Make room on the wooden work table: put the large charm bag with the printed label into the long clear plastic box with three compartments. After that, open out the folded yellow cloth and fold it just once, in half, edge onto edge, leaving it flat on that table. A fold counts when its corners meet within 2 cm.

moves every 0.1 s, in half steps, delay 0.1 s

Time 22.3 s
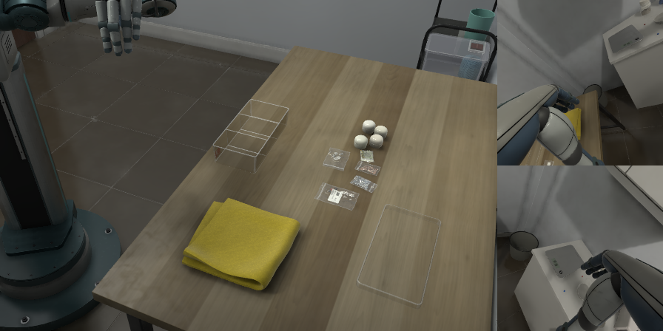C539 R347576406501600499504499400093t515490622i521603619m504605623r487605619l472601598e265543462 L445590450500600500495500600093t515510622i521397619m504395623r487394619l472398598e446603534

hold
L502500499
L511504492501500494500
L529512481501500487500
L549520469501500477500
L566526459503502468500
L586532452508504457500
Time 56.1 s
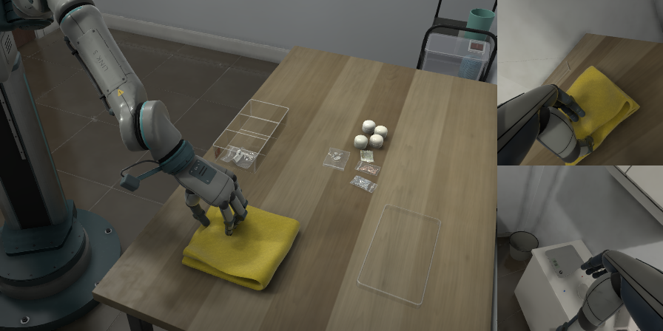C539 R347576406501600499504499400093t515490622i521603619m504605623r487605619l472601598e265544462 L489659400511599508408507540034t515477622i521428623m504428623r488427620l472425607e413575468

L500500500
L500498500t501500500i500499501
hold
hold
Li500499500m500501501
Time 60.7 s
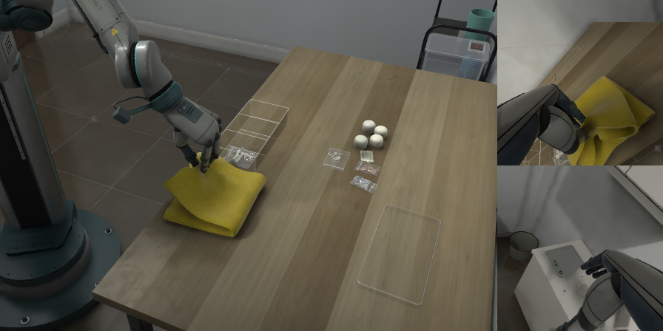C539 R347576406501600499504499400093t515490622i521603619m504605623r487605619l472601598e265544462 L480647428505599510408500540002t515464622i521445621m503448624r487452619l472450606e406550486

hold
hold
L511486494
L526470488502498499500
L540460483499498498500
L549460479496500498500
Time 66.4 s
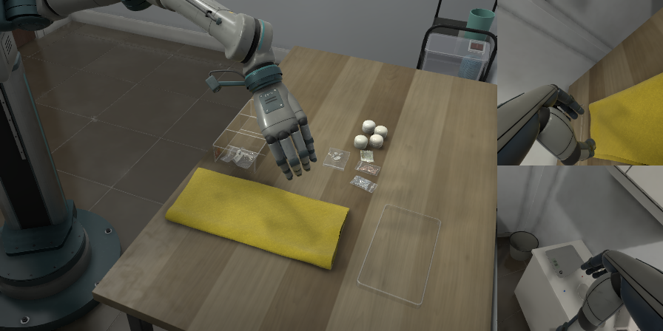C539 R347576406501600499504499400093t515490622i521603619m504605623r487605619l472601598e265544462 L519633415537593497491507599045t515482622i521422623m504422622r487422619l472421607e442586503

L492494506507518500500
hold
hold
hold
L507524502499502496500t500496500i500505500m500504500r500505500l500505501
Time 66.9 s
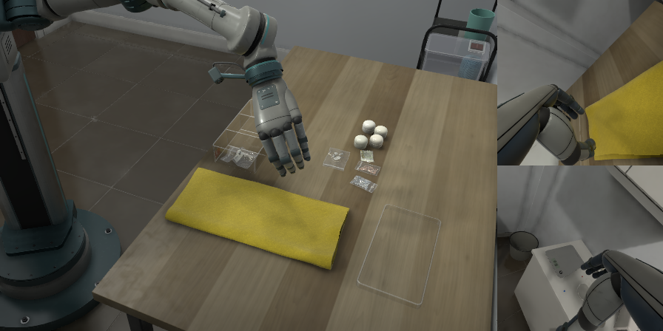C539 R347576406501600499504499400093t515490622i521603619m504605623r487605619l472601598e265544462 L518632416537593497499504600045t515482622i521422623m504422622r487422619l472421607e442586502

L515550507498506494500t500491500m500510500
L521572512497508492500t500496500i500505500r500505500l500505501
L520578510497508492500t500497500i500505500m500504500r500505500l500505500
L515572507498504494500t500497500i500505500m500502500r500505500
L508562504499502496500
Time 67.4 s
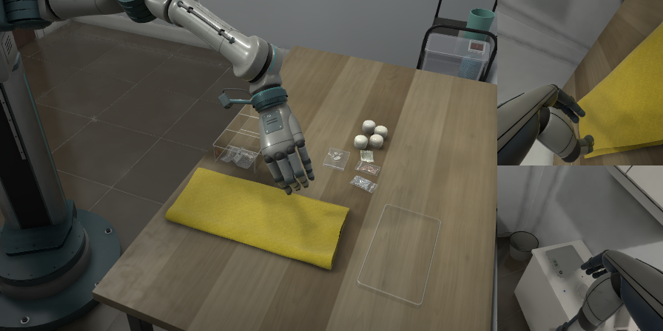C539 R347576406501600499504499400093t515490622i521603619m504605623r487605619l472601598e265544462 L523650418543590493505506600031t515476622i521430623m504430622r488430619l472428608e444594503

L503546500t500498500m500500501l500501500
L500536500t501490497i500506499m500503500
L500520500t500496499i500503500m500501500
Lt501490497i500506499m500503499
Lt499504501i500497500m500499500
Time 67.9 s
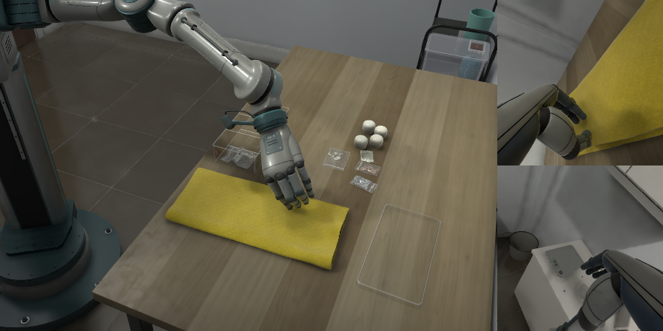C539 R347576406501600499504499400093t515490622i521603619m504605623r487605619l472601598e265544462 L523658418544590493505506600019t516468620i521436623m504433623r488432619l472429608e444598502

hold
Lt499506502
L500504500
L500508500
L500510500
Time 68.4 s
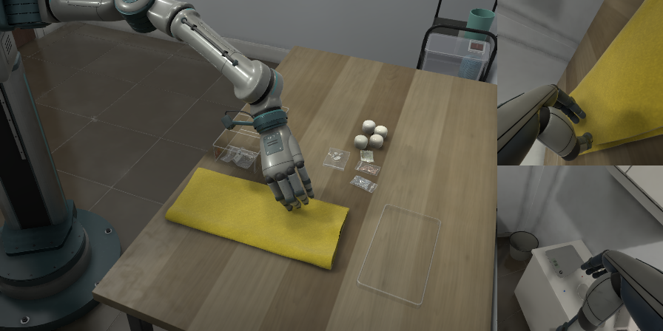C539 R347576406501600499504499400093t515490622i521603619m504605623r487605619l472601598e265544462 L523658418544590493505506600026t515473622i521432623m504432623r488432619l472429608e444598502

L499510498
L499510498
L500510500498500501500t500501500
L500500500500500500500
hold
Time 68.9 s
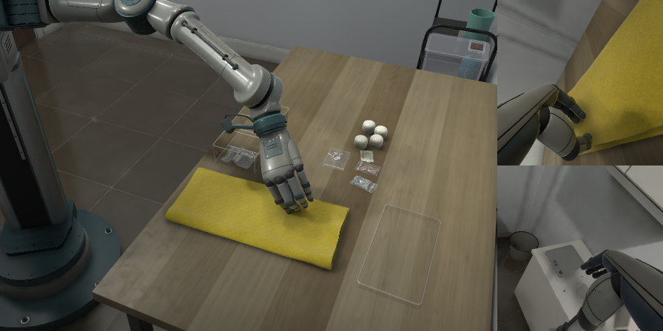C539 R347576406501600499504499400093t515490622i521603619m504605623r487605619l472601598e265544462 L523660418544590492505506600026t514473621i521432622m504432623r488432619l472429608e444599502

Lt501501501i500499501
hold
hold
Lt502501500i501499500
Lt502499500i501500500m500501500r500501500l500502500
L500502500498500501500t501495500i500507499m500504500r500505500l500506500
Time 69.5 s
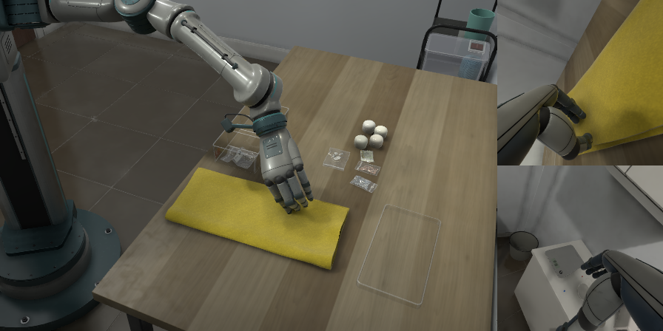C539 R347576406501600499504499400093t515490622i521603619m504605623r487605619l472601598e265544462 L523660418544590493505506600026t515473622i521432623m504432623r488432619l472430608e444599502

L500504500i500506499
Lt500495500i500506499m500504500r500505500l501506500
Lt500495500i500504499m500504500r500505500l501505500
Lt500495500m500504500r500505500l500504500
Lt501495500i500502500m500504500r500505500l500505500
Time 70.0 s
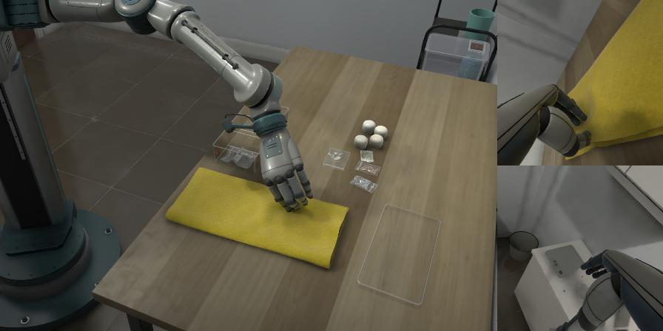C539 R347576406501600499504499400093t515490622i521603619m504605623r487605619l472601598e265544462 L523660418543590492505506600014t514467622i521438622m504438623r488440619l473438608e444599502

Lt501495499m500504500r500505500l500505500
L500504500t501494499m500504500r500505500l500505500
Lt501494499i500503499m500504500r500505500l500505499
L502504499i500505499m500505500r500505500l500505499
Lt501495500i500504499m500505500r500505500l500505499
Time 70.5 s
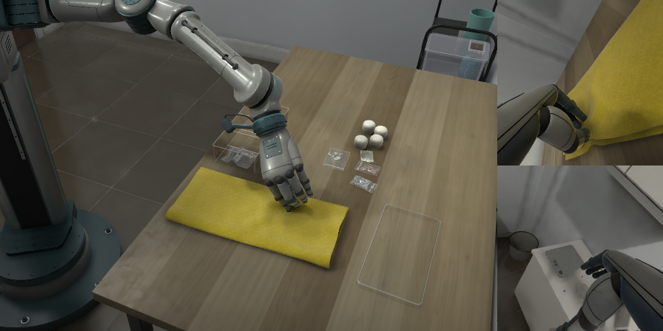C539 R347576406501600499504499400093t515490622i521603619m504605623r487605619l472601598e265544462 L523660418543590492505507600006t514462622i521439622m504444623r487447620l472446607e444599502

Lt501495500i500502500m500505500r500505500l500501500
L501504502t501494500i500504499m500505500l500503499
Lt501493499i500505499m500505500
L501506502t501492499i500505499m500504500
Lt501497499i500503500
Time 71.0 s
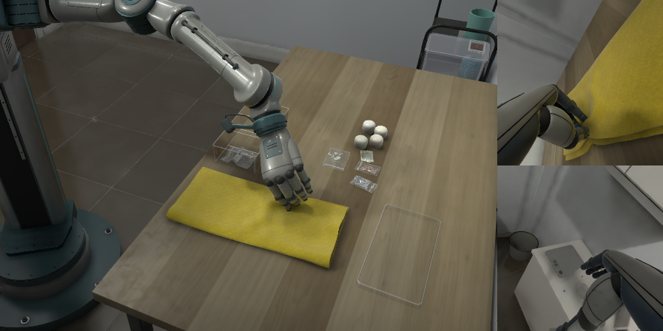C539 R347576406501600499504499400093t515490622i521603619m504605623r487605619l472601598e265544462 L523660418543590492505507600000t513460623i521440622m504450624r487452620l472450606e444599502

Lt502494498i500501500l500499501
Lt504478490i499510497m501507496
Lt506465480i499518494m501511494
L500504500t508458472i498523491m501514492
Lm501513493l500501500
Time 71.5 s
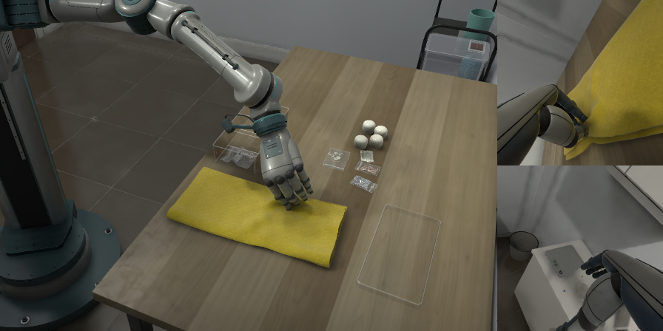C539 R347576406501600499504499400093t515490622i521603619m504605623r487605619l472601598e265544462 L523660418544590492505507600000t515456622i523442622m505452623r487452620l472449606e444599502

Li497522491
Lt506461474i495523491
Lt506461474i495524490
hold
L502498499
L499490496
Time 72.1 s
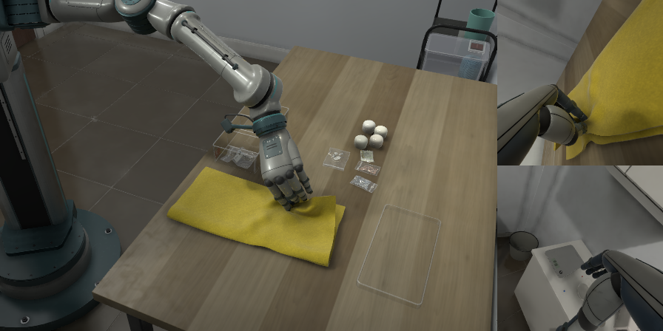C539 R347576406501600499504499400093t515490622i521603619m504605623r487605619l472601598e265544462 L523660418543590492505506600000t514453622i522440622m504456621r487452620l472450606e444599502

L498480491503500500500
L498468487504502499500
L497460485504502499500
L495462486504500499500
L496470491
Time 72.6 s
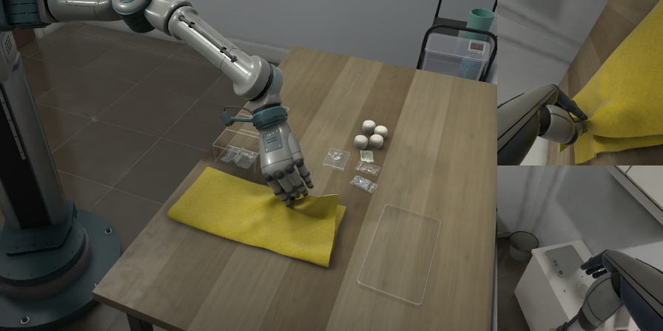C539 R347576406501600499504499400093t515490622i521603619m504605623r487605619l472601598e265544462 L522652415543590494506504600000t514452622i522439622m504455621r487452620l472450606e443595499

L499486496
hold
hold
L500500500
hold
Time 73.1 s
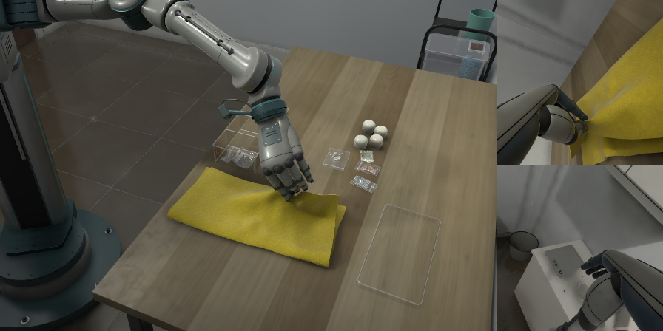C539 R347576406501600499504499400093t515490622i521603619m504605623r487605619l472601598e265544462 L522650415544590495506503600000t514452622i522439622m504455621r487452620l472450606e443595498

hold
hold
hold
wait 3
L494482489497498500500
L491464477493498500500
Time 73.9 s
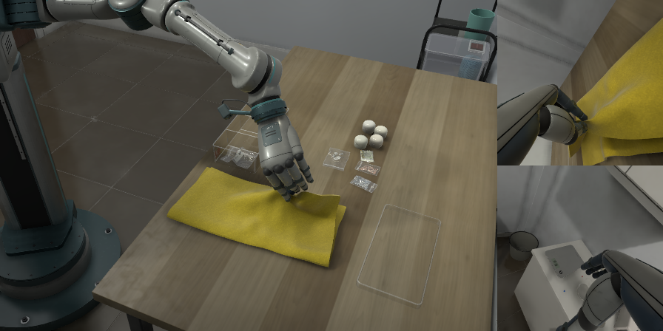C539 R347576406501600499504499400093t515490622i521603619m504605623r487605619l472601598e265544462 L522649414544590494505504600000t514452622i522439622m504455621r487452620l472450606e443594498

L487450465491496502500
L484444457488494501500
L479452448487492502500
L477464442484492505500t508463473
L474478437484490505500
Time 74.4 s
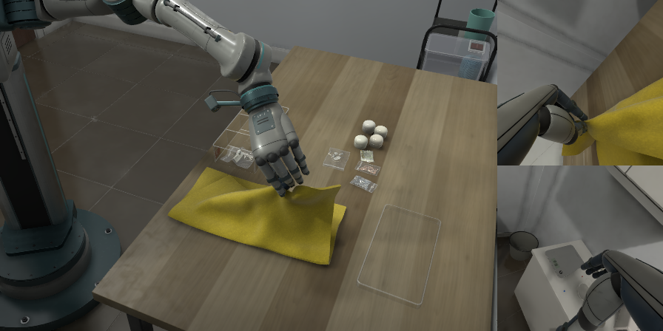C539 R347576406501600499504499400093t515490622i521603619m504605623r487605619l472601598e265544462 L517636401542590486500515599000t514452622i522439622m504455622r487452620l472450606e440590493

L473484433482490503500
L472496431482488503500
L473510436482484503500
L473520436483482500500
L474528437485484496500
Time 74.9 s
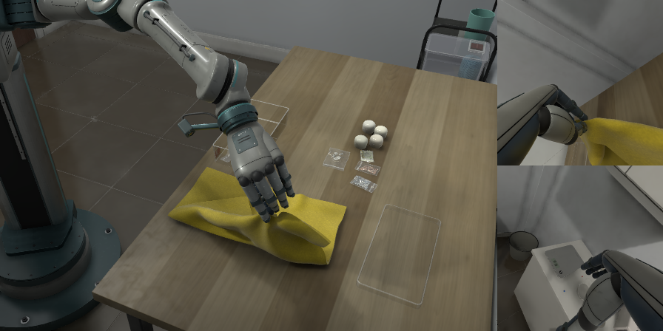C539 R347576406500600499504499400093t515490622i521603619m504605623r487605619l472601598e265544462 L509636383542588478486531594000t514452622i522439622m504455622r487452620l472450606e435590484

L476536441486484495500
L479540448488486497500
L483538460490490497500
L489530471493494498500
L494516485
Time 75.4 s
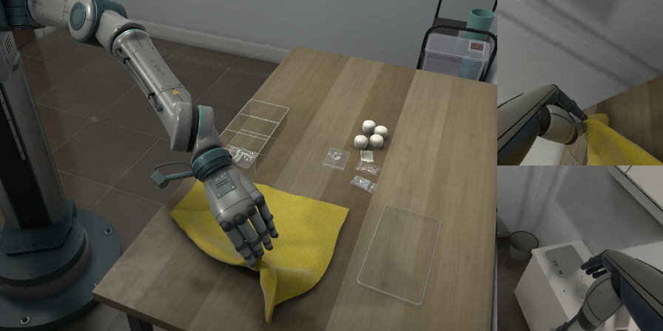C539 R347576406500600499504499400093t515490622i521603619m504605623r487605619l472601598e265544462 L504645370547584474477540589000t514452621i522440622m504455622r487452620l472450606e428597473

hold
hold
hold
Lt507467478i498523491m501506496r500498500l500498500
Lt504488491i498511497m500494500r500495500l499492502
Lt501514500i499496500m499480501r500484501l499484502
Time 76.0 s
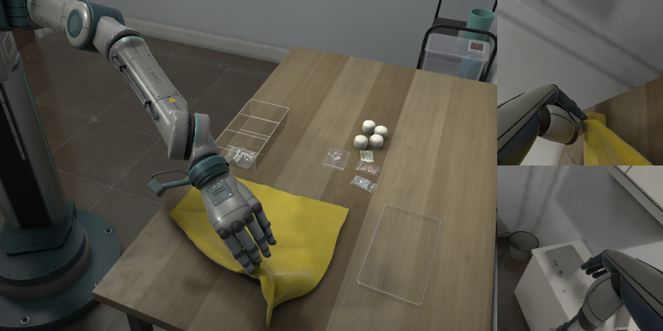C539 R347576406501600499504499400093t515490622i521603619m504605623r487605619l472601598e265544462 L504646370547584474477541589000t516452621i520438623m506454622r487450620l472448607e427598472

Lt499524501i501492500m500477501r500484500l500482501
Lt500525501i501491500m499478503r500484500
Lt500519501i501492500m500485501l502495500
Lt500506500i500496499m499490501r500494500l501496500
Lt500499500i500498499m500493500
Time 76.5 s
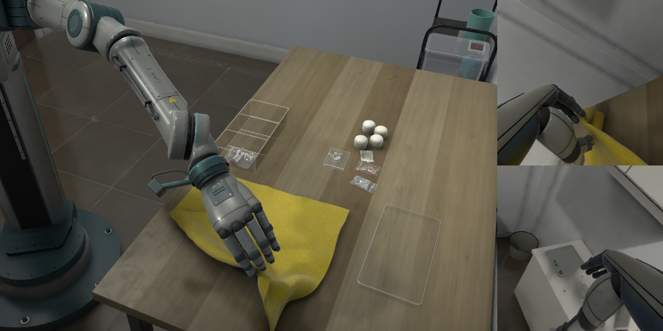C539 R347576406501600499504499400093t515490622i521603619m504605623r487605619l472601598e265544462 L504646370547584474477541589035t515478622i522427623m504428623r487431620l472431608e427598472

L500490500
L500472500t500496500i499498500r500502500l500501500
L499458506501500502500t501490498i499503500m500503499
L499452518505504504500t502482495i499508499m500506499
L498458538512510503500t502476491i500513498m500509498
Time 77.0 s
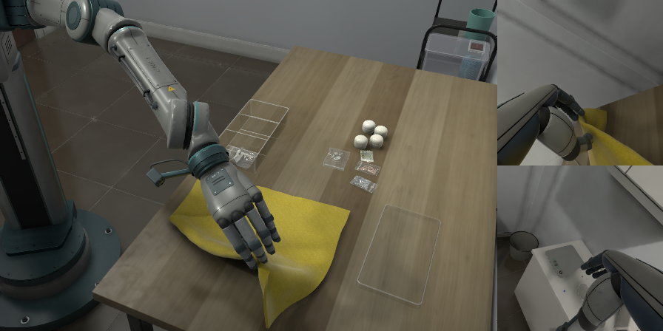C539 R347576405501600499504499400093t515490622i521603619m504605623r487605619l472601598e265544462 L504638371546585475478539589024t516468620i521429622m504428622r487431620l472430608e428592475

L497468560519518506500t501484494
L492478573523522508500t500496499i500505500m500503500r500502500l500502500
L491482582524526509500t499506504i500499501r500503500l500503500
L491484582524526509500t499509504i500497501r500504500l500504500
L492484580526524508500t498520506i500492502m500495502r500496500l500496500
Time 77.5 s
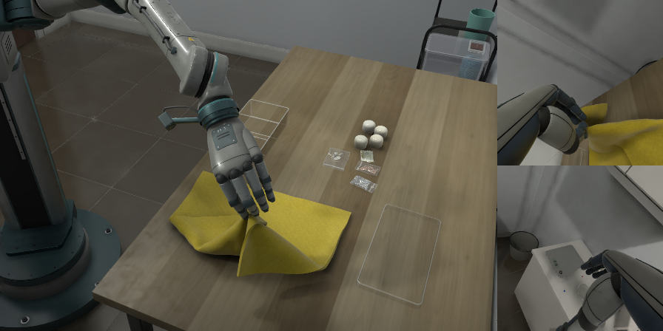C539 R347576406501600499504499400093t515490622i521603619m504605623r487605619l472601598e265544462 L501632391537592484495519598008t516458618i521436622m504434622r487434620l472433608e437581492

L492486573523522508500t499517504i500492501
L493488565520520507500m500496501
L496492545516514505500i500499500m500499500
L498498521
hold
